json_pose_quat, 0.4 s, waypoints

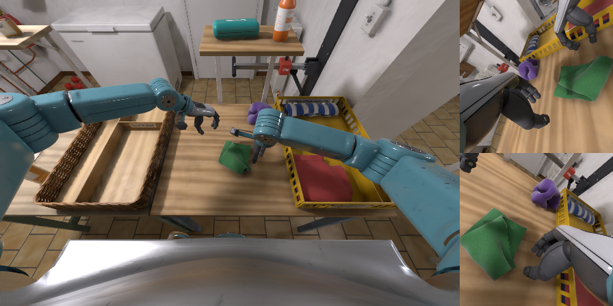R 432 -103 83, -26 13 -96, 86 -43 -28, 34, tips 16 22 125, 21 72 125, 4 72 125. L 539 87 119, 0 0 -100, -58 82 0, 39, tips 15 -20 124, 21 -74 125, 4 -74 125. Base. Head 0 57. Camera 127 -1 581, 54 0 -84, 0 -100 0
{"right": {"position": [0.432, -0.103, 0.083], "rotation": [0.121, -0.843, -0.519, 0.077], "gripper": 0.034, "thumb": [0.016, 0.022, 0.125], "index": [0.021, 0.072, 0.125], "middle": [0.004, 0.072, 0.125]}, "left": {"position": [0.539, 0.087, 0.119], "rotation": [0.002, -0.303, 0.953, -0.002], "gripper": 0.039, "thumb": [0.015, -0.020, 0.124], "index": [0.021, -0.074, 0.125], "middle": [0.004, -0.074, 0.125]}, "base": [0.000, 0.000, 0.000], "head": [0.001, 1.000]}

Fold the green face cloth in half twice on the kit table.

{"right": {"position": [0.412, -0.057, 0.077], "rotation": [0.005, -0.905, -0.426, 0.001], "gripper": 0.041, "thumb": [0.015, 0.019, 0.125], "index": [0.021, 0.075, 0.125], "middle": [0.004, 0.075, 0.125]}, "left": {"position": [0.539, 0.087, 0.118]}}
